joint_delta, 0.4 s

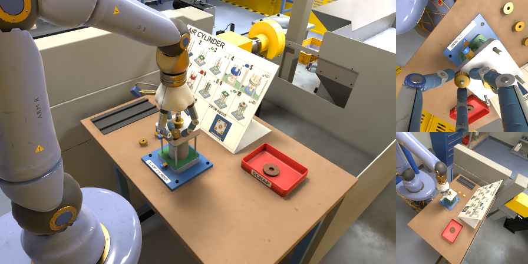R joints -2 0 4 121 0 59 -4, 394 30 163, 0 0 -100, 99 17 0, 29, tips 0 -22 145, 20 11 146, -20 12 145. Torso joints 503. Base. Camera 1 -407 646, 57 52 -64, 69 -72 3

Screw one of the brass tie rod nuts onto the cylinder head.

R502500501500501500119505t500496501i501502500m498501501
